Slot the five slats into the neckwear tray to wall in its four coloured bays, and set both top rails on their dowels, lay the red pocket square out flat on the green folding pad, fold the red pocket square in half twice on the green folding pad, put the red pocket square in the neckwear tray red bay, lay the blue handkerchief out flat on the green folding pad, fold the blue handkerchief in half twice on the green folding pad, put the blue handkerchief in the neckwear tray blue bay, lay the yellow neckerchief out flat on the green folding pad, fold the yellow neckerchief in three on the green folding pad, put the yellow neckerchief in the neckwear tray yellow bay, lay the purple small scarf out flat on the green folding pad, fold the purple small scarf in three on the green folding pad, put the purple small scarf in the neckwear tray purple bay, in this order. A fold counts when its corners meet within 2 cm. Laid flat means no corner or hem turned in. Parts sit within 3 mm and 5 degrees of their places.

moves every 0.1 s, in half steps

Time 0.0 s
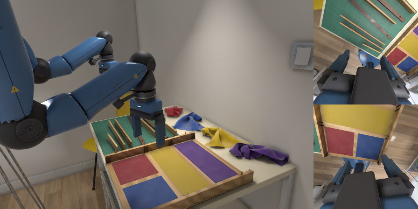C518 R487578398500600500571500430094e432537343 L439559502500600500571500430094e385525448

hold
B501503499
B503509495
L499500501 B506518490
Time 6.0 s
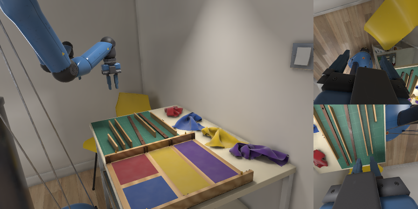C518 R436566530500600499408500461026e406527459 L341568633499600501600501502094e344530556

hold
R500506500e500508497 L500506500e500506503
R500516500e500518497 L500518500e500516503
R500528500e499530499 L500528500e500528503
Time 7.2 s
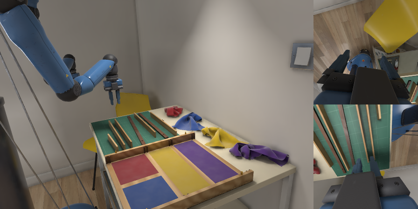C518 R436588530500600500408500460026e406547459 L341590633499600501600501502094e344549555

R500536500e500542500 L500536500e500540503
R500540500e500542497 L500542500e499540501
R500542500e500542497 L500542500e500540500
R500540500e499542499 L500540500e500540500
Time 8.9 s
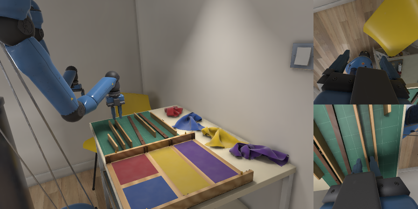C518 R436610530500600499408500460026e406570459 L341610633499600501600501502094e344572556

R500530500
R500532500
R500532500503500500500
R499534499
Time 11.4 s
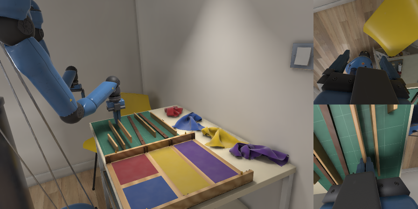C518 R436614530500600501409500460007e405571457 L341610633499600501600501502094e344572556

R507452495
R521460492
R538470485
R558480477
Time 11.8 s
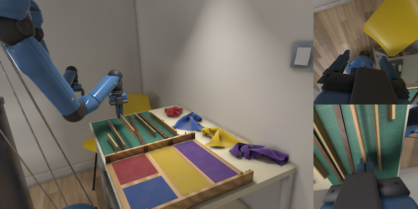C518 R442606528500600501409500459007e408570458 L341610633499600501600501502094e344572556

R574486472
R581490471
R582490469
R581490468
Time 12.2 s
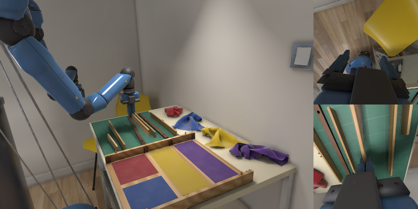C518 R460604521499600501409500460007e415568458 L341610633499600501600501502094e344572556

R579490469
R576490469
R579488469
R579490469
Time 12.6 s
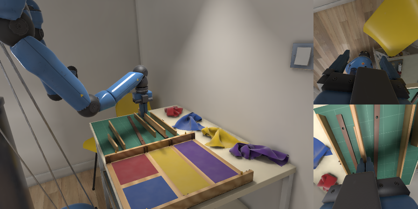C518 R475602515499600500409500460007e423565458 L341610633499600501600501502094e344572556

R578490468
R578490465
R576492464
R573490458
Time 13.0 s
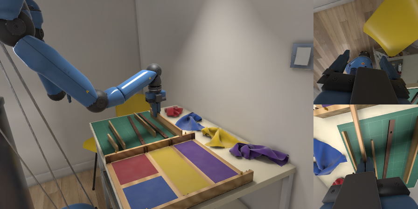C518 R492601507499600500409500460007e433560457 L341610633499600501600501502094e344572556

R568488451
R565488446
R565488443
R562488443
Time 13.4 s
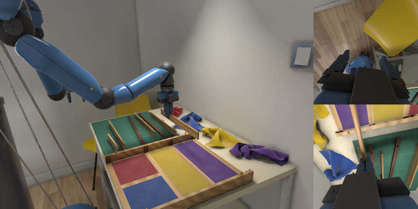C518 R509598494500600501409500460007e441556454 L341610633499600501600501502094e344572556

R562486443
R564486445
R562486443
R562486443
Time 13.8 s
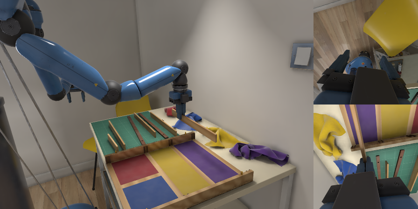C518 R521596483499600500409500460007e450551449 L341610633499600501600501502094e344572556

R562486443
R562486443
R561488445
R556490451
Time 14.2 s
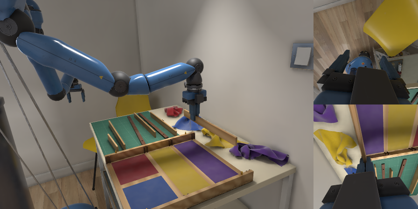C518 R537593469499600500409500460007e460542445 L341610633499600501600501502094e344572556

R546490458
R534492469
R524494479
R514496488
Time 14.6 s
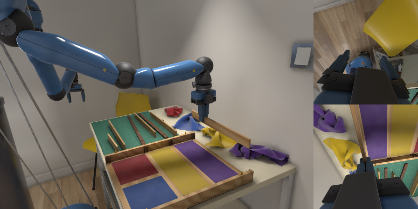C518 R544592463500600500408500460007e466534442 L341610633499600501600501502094e344572556

hold
hold
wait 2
R500500500
R500508500e500510500 L499508499e500510500
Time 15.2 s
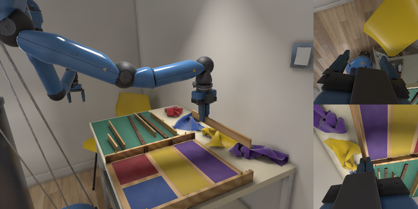C518 R544592463500600500409500460007e467533442 L341610633499600501600501502094e344572556

R500524500e500526500 L500524500e500526500
R499540501e500538500 L500540500e500538500
R500548500e500540500 L500550500e500542500
R500548500e500540500 L500550500e500542500
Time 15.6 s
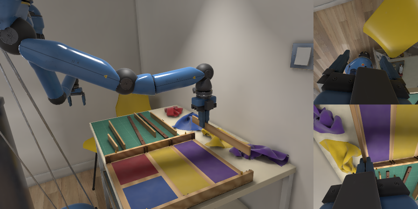C518 R544600463500600500409500460007e467540442 L341618633499600501600501502094e344579556

R500542500e500540500 L500542500e500540500
R500536500e500540500 L500536500e500538500
R500532500e500540500 L499534499e500538503
R499524499e500538500 L499524499e499536504
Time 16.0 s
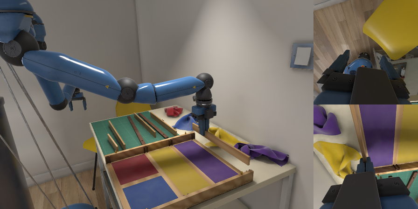C518 R544609463500600500409500460007e467549442 L341627633499600501600501502094e344588555

hold
L500500500
hold
hold
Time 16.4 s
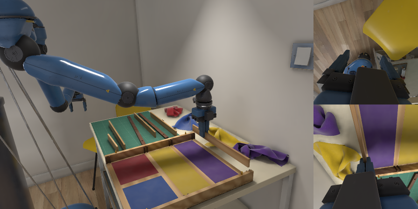C518 R544610463500600500409500460007e467552442 L341628633499600501600501502094e344590556

R500500500
hold
R501504501
R501508501
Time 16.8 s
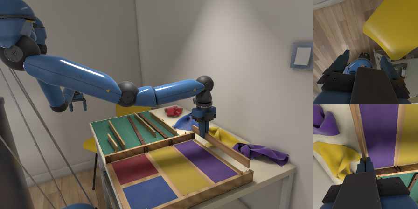C518 R544611463500600500409500460007e467551442 L341629633499600501600501502094e344590556

R499508501
R499508501
hold
hold
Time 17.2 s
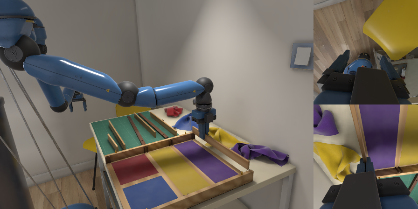C518 R544612463500600500409500460007e467551442 L341629633499600501600501502094e344590556

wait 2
R500500500
R500502500
R501502501
R501504501
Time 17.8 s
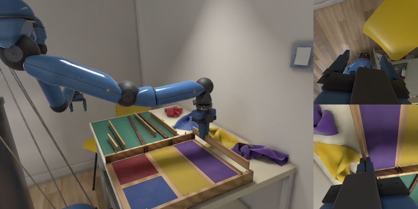C518 R544613463500600500409500460007e467551442 L341629633499600501600501502094e344590556

R500506500
R499508499
R500510500
R500510500
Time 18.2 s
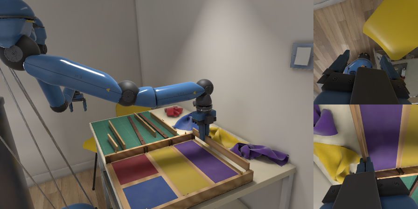C518 R544615463500600500409500460007e467551442 L341629633499600501600501502094e344590556

R500508500
R500510500
R500510500
R499510499
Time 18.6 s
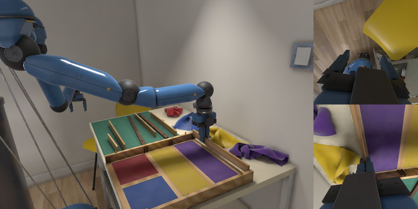C518 R544617464500600500409500460007e467550442 L341629633499600501600501502094e344590556

R499510499
R500510500
R500508500
R500508500
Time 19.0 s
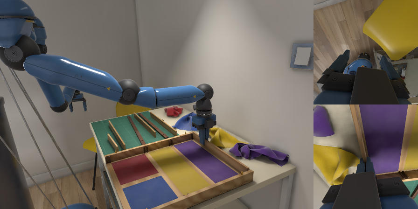C518 R544619463500600500409500459007e468549442 L341629633499600501600501502094e344590556

R500510500
R500508500
R500508500
R500508500
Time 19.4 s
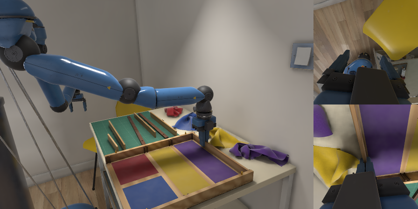C518 R544622464500600500409500460007e468548443 L341629633499600501600501502094e344590556

hold
R500508500
hold
R500500500
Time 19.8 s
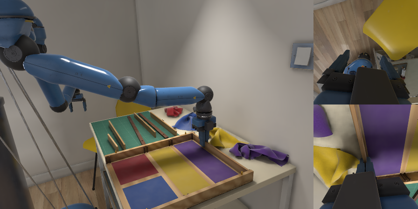C518 R544622464500600500409500460007e469547443 L340629633499600501600500502094e344590556

hold
hold
hold
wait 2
R500502500500500500517
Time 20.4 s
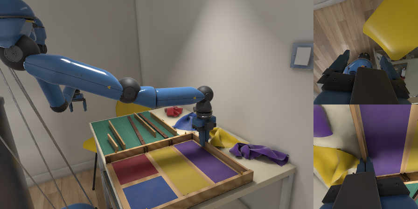C518 R544621464500600500409500460007e468548443 L341629633499600501600501502094e344590556

hold
hold
hold
R499500499
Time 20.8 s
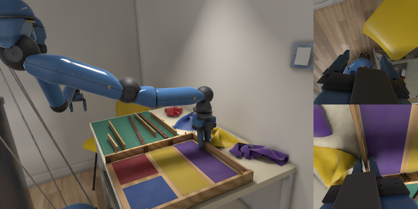C518 R544622464500600500409500460024e468548443 L341629633499600501600501502094e344590556

hold
R500498500
hold
hold
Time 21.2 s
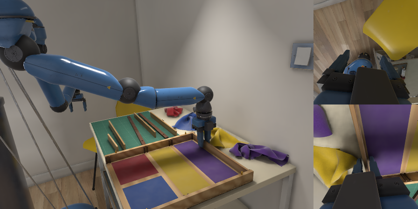C518 R544622464500600500409500460024e468548443 L341629633499600501600501502094e344590556

hold
R500496500 L500496500
R500486500e500486500 L500486500e500486500
R499470499e500468500 L500470500e500470500
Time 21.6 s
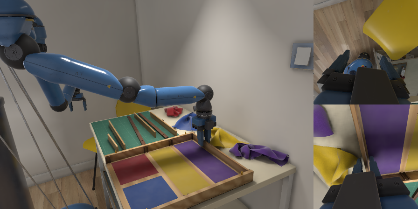C518 R544621464500600500409500460024e468547443 L341627633499600501600501502094e344589556

R499456499e500460500 L500458500e500458500
R499448499e497462500 L499450499e499456501
R500450500e497462500 L499448499e500458503
R500456500e500460500 L500456500e499460501
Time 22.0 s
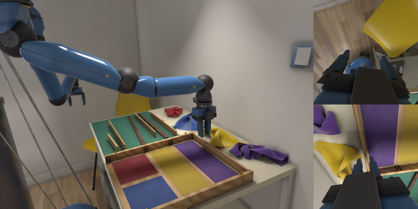C518 R544609464500600500409500460024e468539442 L341615633499600501600501502094e344580556

R500460500e500460500 L500460500e500460500
R500462500e500460500 L500462500e500460500
R499472499e501456501 L500472500e500462497
R499486499
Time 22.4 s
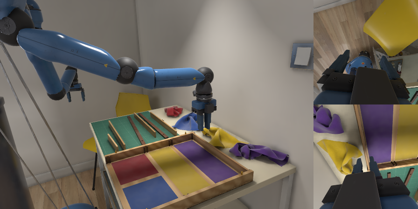C518 R544602463500600500409500460024e468530443 L341608633499600501600501502094e344571556

hold
hold
R501498501
hold
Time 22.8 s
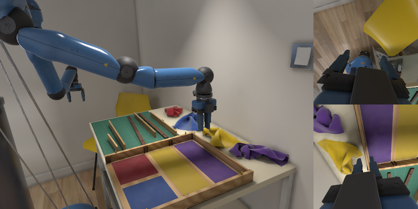C518 R544602464500600500409500460024e468529442 L341609633499600501600501502094e344571556

R497498503
R485500511
R470500518
R453502528
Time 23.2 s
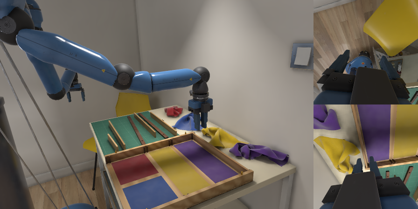C518 R540602466500600500408500460024e464535443 L341609633499600501600501502094e344571556

R441500538
R430502544
R426502546
R424502547
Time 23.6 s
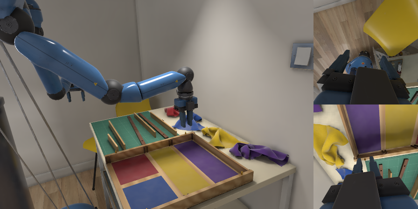C518 R524602476500600500409501460024e452549446 L341609633499600501600501502094e344571556

R425502550
R426502549
R426502549
R426502549
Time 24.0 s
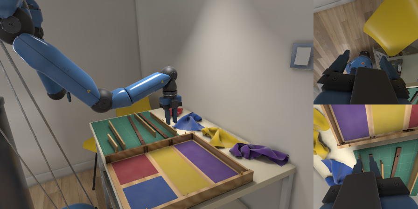C518 R510602486500600500408501460024e441558448 L341609633499600501600501502094e344571556

R424502547
R422502548
R423502549
R424502545
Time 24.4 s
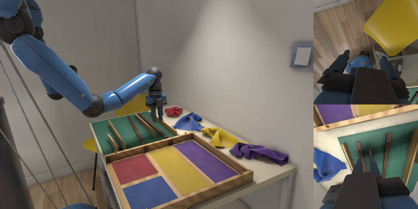C518 R493603497500600500409500460024e430563451 L341609633499600501600501502094e344571556

R424502542
R421506536
R419508532
R419508532 L499498499
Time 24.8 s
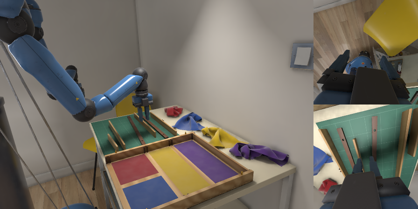C518 R474604506500600500409500460024e421567451 L341609633499600501600501502094e344571556

R418508534
R417508532
R417508532
R417510532
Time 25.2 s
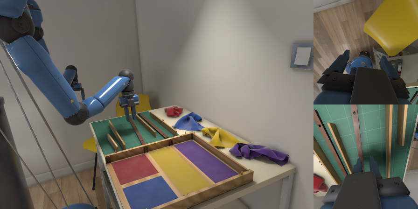C518 R458606513500600500408500460024e412570451 L340609633499600501600501502094e344571556

R417510532
R418508531
R421506531
R429506527
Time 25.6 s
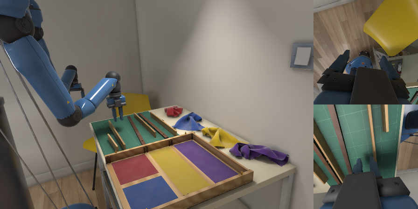C518 R437608521500600500409500460024e405572451 L340609633499600501600501502094e344571556

R440506524
R454506518
R468504511
R483502506
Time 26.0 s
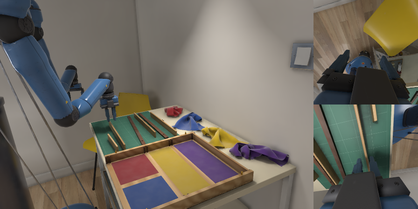C518 R429609524500600500408500460024e402572452 L340609633499600501600501502094e344571556

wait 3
R500498500
hold
R500498500
R500498500
hold
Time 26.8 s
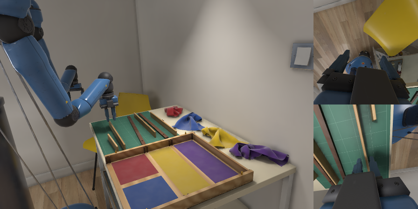C518 R428609525500600500409500460024e401572452 L340609633499600501600501502094e344571556

hold
R500508500
R500518500
R501528499
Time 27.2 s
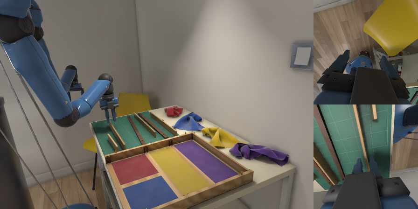C518 R428612525500600500409500460024e401572452 L340609633499600501600501502094e344571556

R500538497499500501500
R500542497
R501540499
R501528499
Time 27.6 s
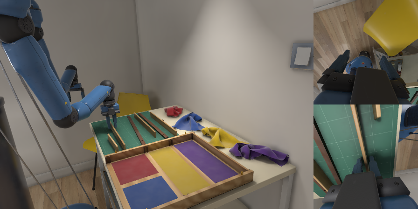C518 R428620524499600499409499460024e401573450 L341609633499600501600501502094e344571556

R500516497
R499508499
R500502500
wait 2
R500500500499500499476
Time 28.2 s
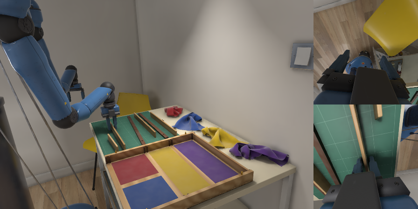C518 R428622524499600500409499460024e401573450 L340609633499600501600501502094e344571556

hold
hold
hold
hold
hold
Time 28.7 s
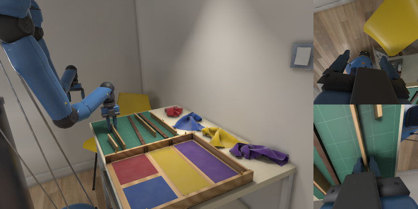C518 R428622524500600499409500460024e401573450 L340609633499600501600501502094e344571556

hold
hold
hold
hold
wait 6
